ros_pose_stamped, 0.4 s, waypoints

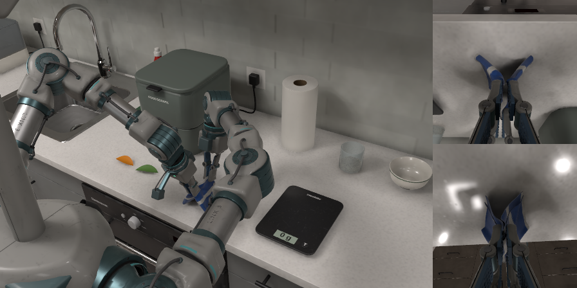R 537 35 84, -27 2 -96, -4 -100 -1, 3. L 463 43 84, 35 -1 -94, 4 100 1, 7. Base. Camera -233 -583 888, 65 49 -58, 56 -82 -7
right_pose: {position: {x: 0.5371, y: 0.0351, z: 0.0836}, orientation: {x: -0.991, y: 0.022, z: 0.135, w: 0.007}}
right_gripper: {position: 0.0035}
left_pose: {position: {x: 0.4633, y: 0.0426, z: 0.0841}, orientation: {x: 0.022, y: 0.984, z: -0.001, w: 0.178}}
left_gripper: {position: 0.0075}
base: {forward: 0.0000, left: 0.0000, turn_left: 0.000}

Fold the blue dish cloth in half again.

right_pose: {position: {x: 0.5383, y: 0.0708, z: 0.1183}, orientation: {x: -0.988, y: 0.013, z: 0.136, w: 0.068}}
right_gripper: {position: 0.0000}
left_pose: {position: {x: 0.4656, y: 0.0788, z: 0.1186}, orientation: {x: 0.031, y: 0.981, z: 0.062, w: 0.179}}
